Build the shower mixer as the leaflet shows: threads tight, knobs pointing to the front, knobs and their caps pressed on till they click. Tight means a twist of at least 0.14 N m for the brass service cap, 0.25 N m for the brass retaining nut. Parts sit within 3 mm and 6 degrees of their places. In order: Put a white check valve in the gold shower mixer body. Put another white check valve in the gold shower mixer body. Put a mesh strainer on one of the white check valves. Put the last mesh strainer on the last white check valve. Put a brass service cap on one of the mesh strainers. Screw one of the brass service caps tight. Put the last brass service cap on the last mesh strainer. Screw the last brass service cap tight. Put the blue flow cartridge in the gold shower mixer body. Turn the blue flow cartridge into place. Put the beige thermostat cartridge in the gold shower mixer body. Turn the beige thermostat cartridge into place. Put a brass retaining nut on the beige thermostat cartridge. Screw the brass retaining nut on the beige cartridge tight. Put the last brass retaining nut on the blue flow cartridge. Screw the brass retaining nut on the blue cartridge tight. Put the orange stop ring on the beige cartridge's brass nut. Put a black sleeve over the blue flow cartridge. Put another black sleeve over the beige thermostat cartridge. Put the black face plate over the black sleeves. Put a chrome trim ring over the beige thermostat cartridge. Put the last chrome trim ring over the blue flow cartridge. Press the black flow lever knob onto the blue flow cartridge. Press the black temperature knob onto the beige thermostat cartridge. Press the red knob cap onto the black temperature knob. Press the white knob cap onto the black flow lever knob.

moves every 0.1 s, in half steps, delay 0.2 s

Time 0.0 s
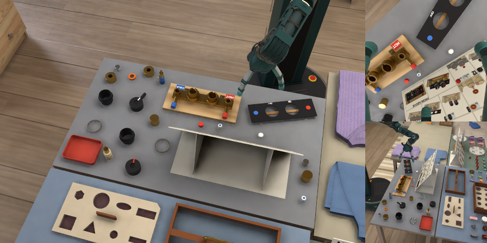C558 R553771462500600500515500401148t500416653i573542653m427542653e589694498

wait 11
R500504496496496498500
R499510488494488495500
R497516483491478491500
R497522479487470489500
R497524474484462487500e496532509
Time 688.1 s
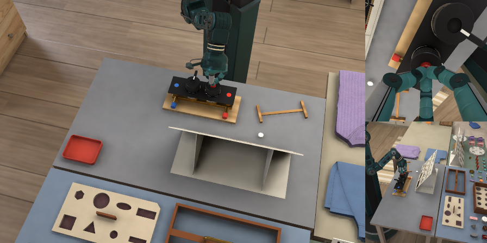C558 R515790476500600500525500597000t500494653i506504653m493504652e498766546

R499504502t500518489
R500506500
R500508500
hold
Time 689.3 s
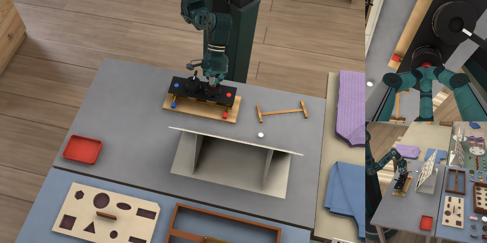C558 R515791476500600500525500597000t500494653i506503653m494504652e498766546

R500486500
R506482492500504500500t500517490i479488485m519489486
R521486475500510500500t500509494i487492491m512493492
R539494457500516500500t500501498i497498497m503498498
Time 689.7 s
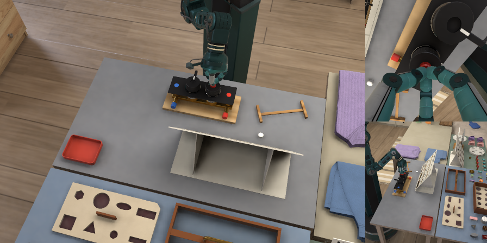C558 R515790476500600500525500597000t500494653i506503653m494504652e498766546

R552500445500520500500t500491499i507504499m493504500
R556506441500522500500t500497500i503502499m497501500
R557508439500524500500t500493500i507504500m494504500
R556512441499524502500t500497500i503502500m497502500
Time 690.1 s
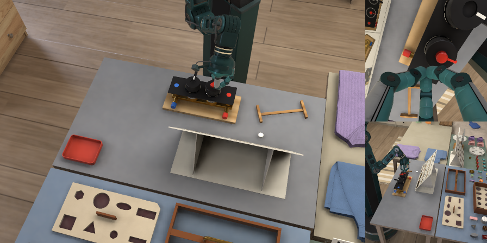C558 R522788469500600500534500594001t500491652i507504653m493504652e503765536

R556516445497522501500t500492500i507504500m493504500
R556522450498520499500t500491500i508505500m492505500
R559530453498520499500
R562534457500520500500
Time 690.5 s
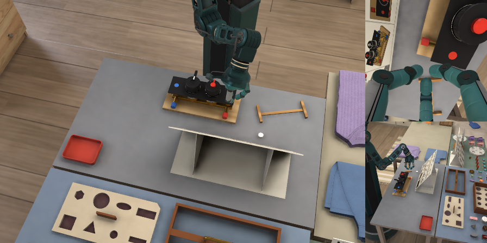C558 R534791457499600500550500587014t500485652i513507652m487507652e512762523

R563536460500520500500
R563536460498520499500
R560536461498520499500
R555538462499518497500
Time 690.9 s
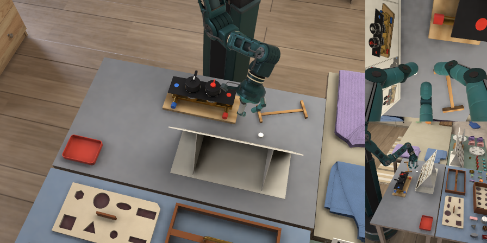C558 R547798448499600500562500579029t500477652i520512652m480511652e521756514

R543548468501514498500
R528558476500510500500
R514566485
R504564493
